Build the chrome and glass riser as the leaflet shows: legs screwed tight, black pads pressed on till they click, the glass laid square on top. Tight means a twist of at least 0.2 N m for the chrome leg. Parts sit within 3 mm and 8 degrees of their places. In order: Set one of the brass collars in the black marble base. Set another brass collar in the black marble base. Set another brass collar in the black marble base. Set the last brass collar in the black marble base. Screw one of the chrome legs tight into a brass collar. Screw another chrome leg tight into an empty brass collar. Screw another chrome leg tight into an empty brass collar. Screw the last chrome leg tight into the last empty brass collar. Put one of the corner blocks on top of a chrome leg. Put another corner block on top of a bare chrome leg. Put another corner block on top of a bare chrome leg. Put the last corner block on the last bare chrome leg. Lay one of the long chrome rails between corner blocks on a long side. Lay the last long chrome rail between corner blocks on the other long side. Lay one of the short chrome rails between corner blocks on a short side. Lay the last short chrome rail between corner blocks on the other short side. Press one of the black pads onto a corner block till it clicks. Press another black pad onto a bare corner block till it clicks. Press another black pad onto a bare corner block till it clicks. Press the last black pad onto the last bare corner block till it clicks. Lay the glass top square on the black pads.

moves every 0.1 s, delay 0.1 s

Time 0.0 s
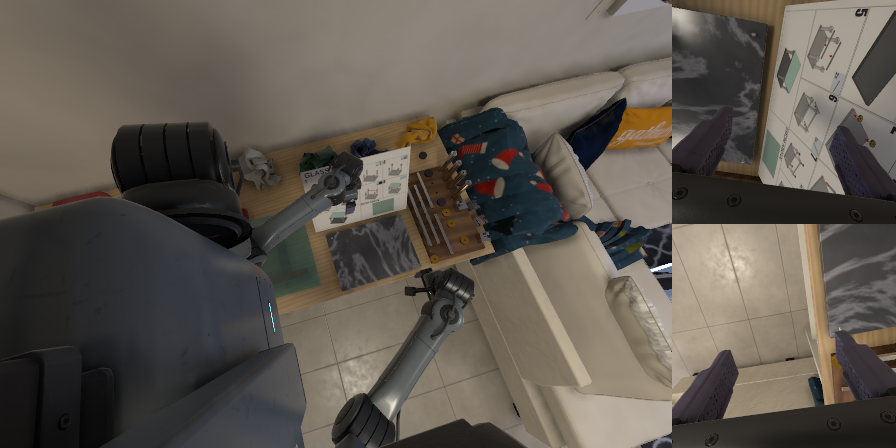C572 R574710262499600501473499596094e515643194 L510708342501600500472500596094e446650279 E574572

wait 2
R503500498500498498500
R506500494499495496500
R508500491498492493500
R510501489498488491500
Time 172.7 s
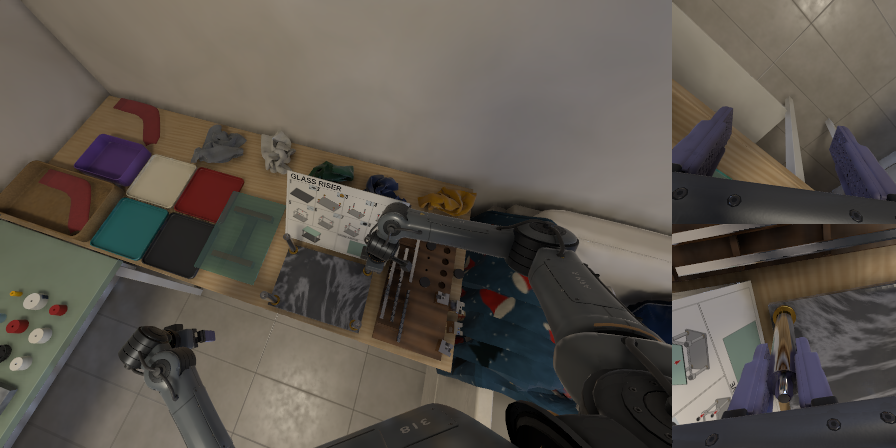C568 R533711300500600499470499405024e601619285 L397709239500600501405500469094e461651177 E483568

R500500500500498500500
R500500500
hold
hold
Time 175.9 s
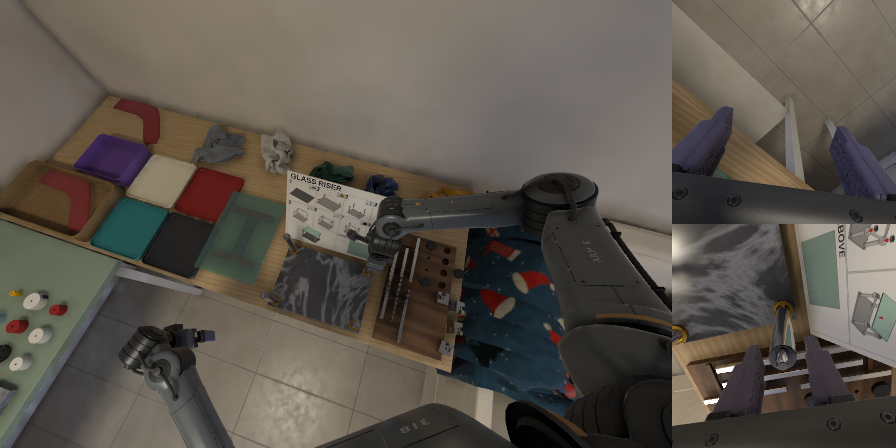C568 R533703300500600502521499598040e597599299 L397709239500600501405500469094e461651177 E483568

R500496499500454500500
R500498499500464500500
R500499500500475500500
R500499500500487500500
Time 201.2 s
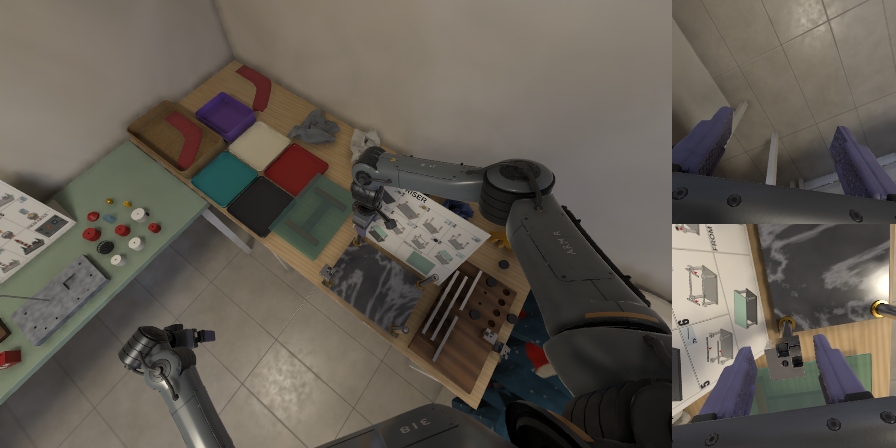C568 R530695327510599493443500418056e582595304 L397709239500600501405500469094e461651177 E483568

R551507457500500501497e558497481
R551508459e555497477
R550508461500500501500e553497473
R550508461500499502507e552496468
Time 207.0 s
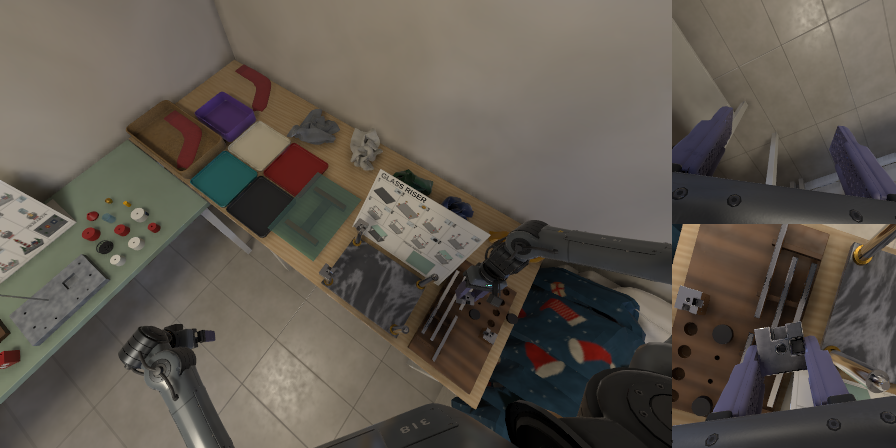C568 R601705279483592465404492528040e642585267 L397709239500600501405500469094e461651176 E483568

R459483535491527498500e485510519
R473497524494518499500
R487510512497508500500
R496511503
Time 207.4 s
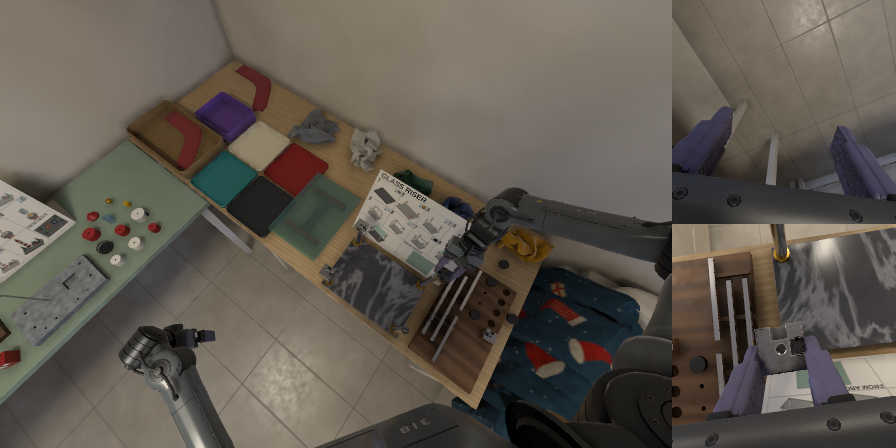C568 R587700291473589463418499557040e637588273 L397709240500600501405500469094e461651176 E483568

R499504500
hold
hold
R500500500
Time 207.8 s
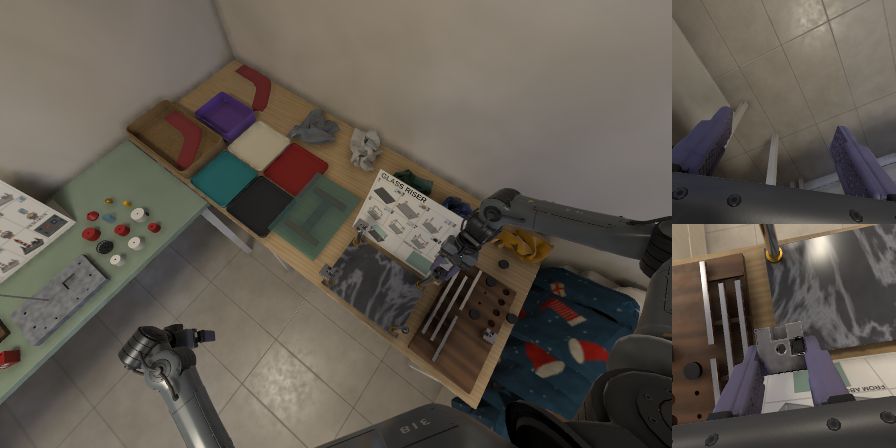C568 R586703292472588462419499558040e635590274 L397709239500600501405500469094e461651176 E483568

R500501500
R500503499
R500503499
R500503499
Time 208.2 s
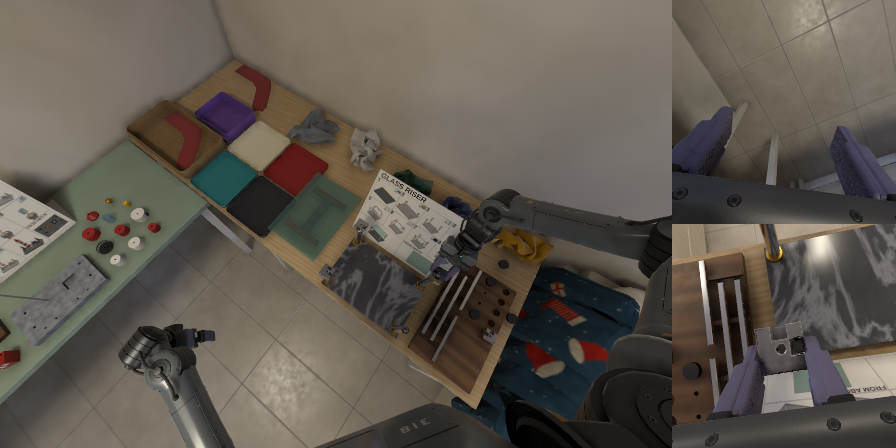C568 R586704291472588462419499558040e635591274 L397709239500600501405500469094e461651176 E483568

R500503500
R500503500
R500500500
hold
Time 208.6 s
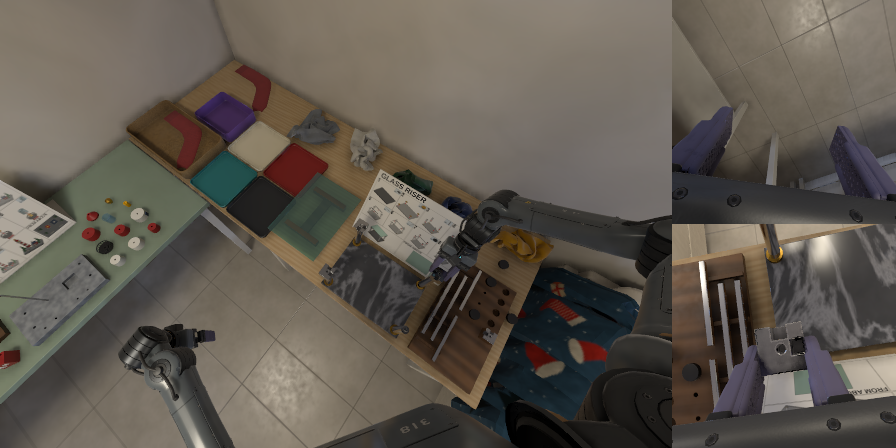C568 R586704291472588462419499558040e635591274 L397709239500600501405500469094e461651176 E483568

hold
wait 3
R500499500
R500497500
hold
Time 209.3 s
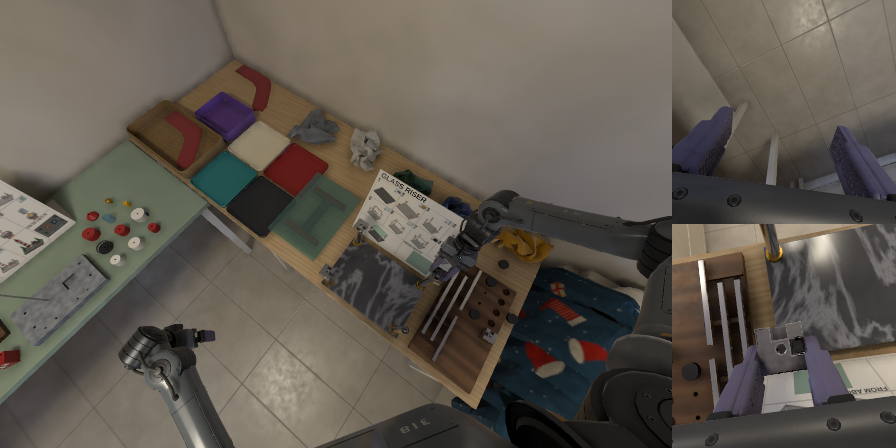C568 R586704291472588462419499558040e635591274 L397709239500600501405500469094e461651176 E483568

R501498500499501501500
R502499499
R501501500
R500503500
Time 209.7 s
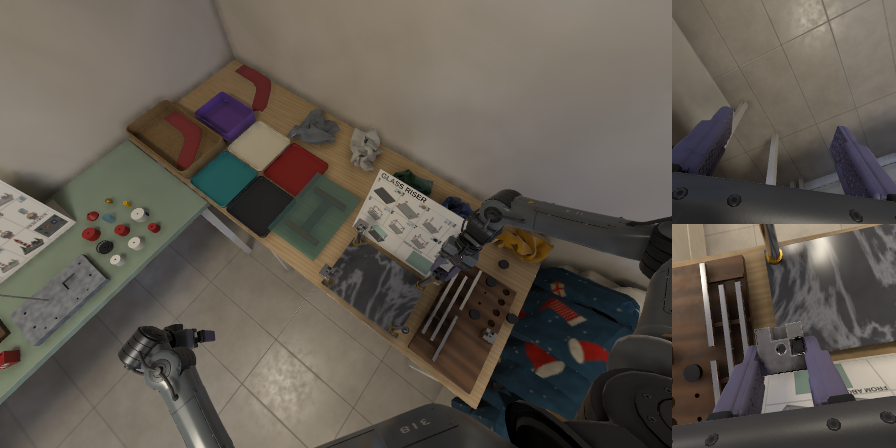C568 R586703291471588462419499559040e635590274 L397709239500600501405500469094e461651176 E483568

R499504500
R500504500
R500504500
R500505501
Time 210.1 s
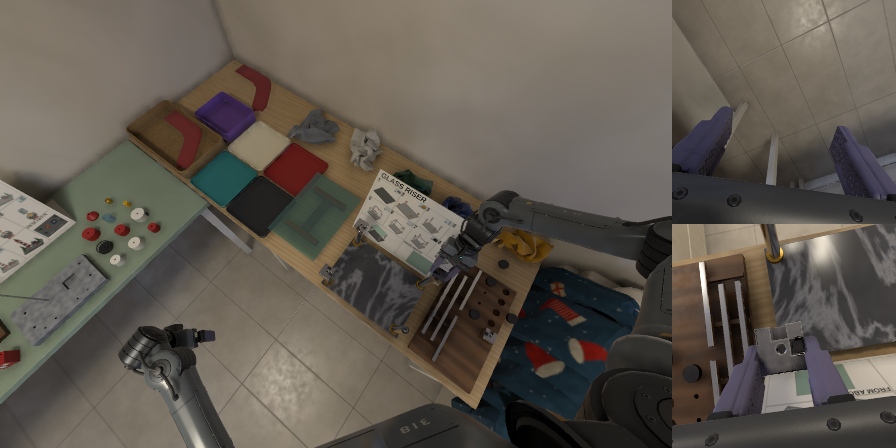C568 R587705291471588462419499559040e635591274 L397709239500600501405500469094e461651176 E483568

R499505501
R499504501501500500516
R499502501
R499501501
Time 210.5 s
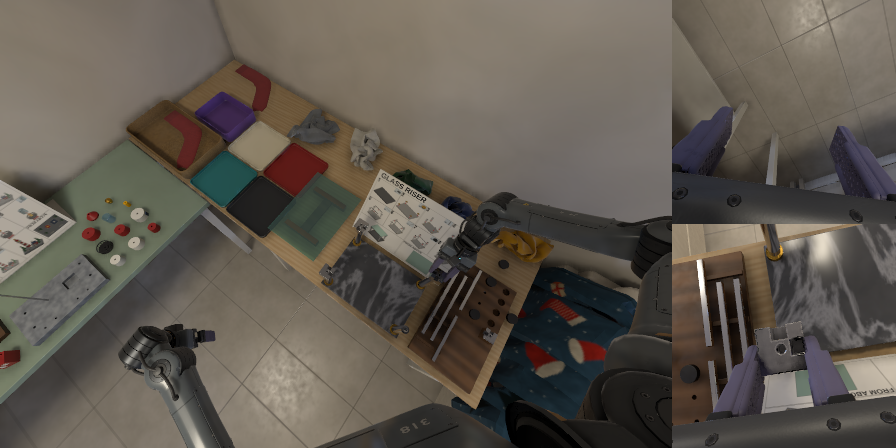C568 R587707291472588462419499559040e634593275 L397709239500600501405500469094e461651176 E483568

hold
hold
hold
hold
hold
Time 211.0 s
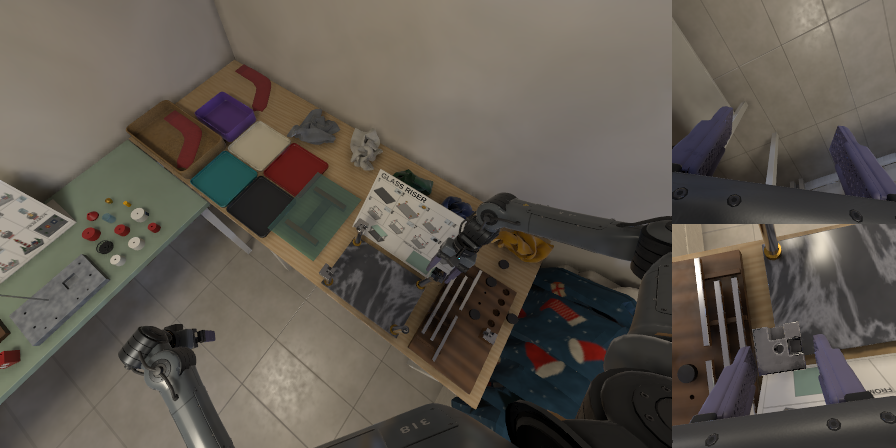C568 R586707291471588463419499559056e634593275 L397709239500600501405500469094e461651176 E483568

R503490503
R507479506500498500500
R517472504503490500500
R526471496507481501503
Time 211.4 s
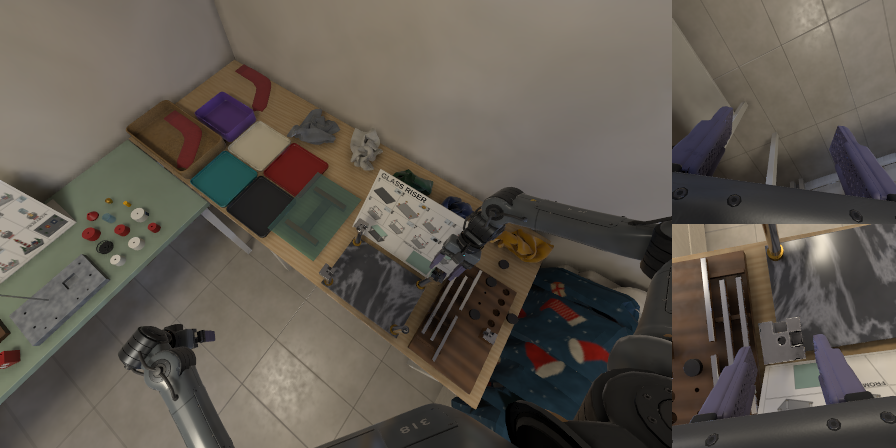C568 R590699293474589463415497553056e637588273 L397709239500600501405500469094e461651176 E483568

R535480481509474502500
R540493468510470502500
R540507460510469501500
R538517459510470501500
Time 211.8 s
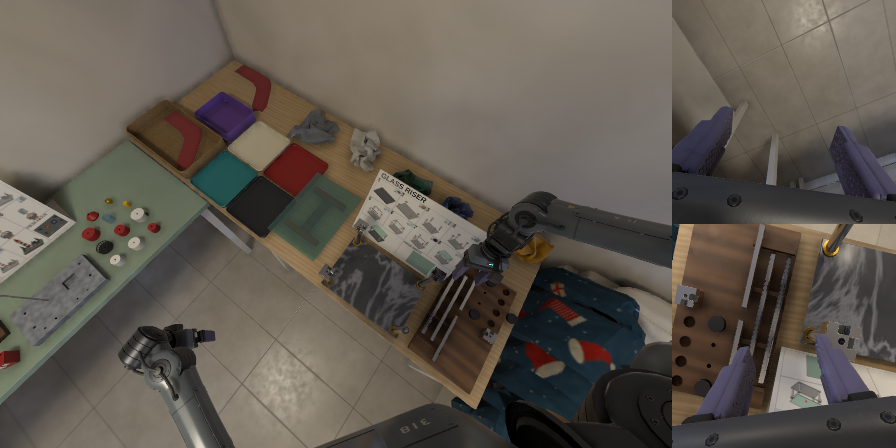C568 R604695283485593467402490518059e644580265 L397709239500600501405500469094e461651177 E483568

R535526461510470502500
R533531463511470502500
R532534463511471502500
R531534463510471501500
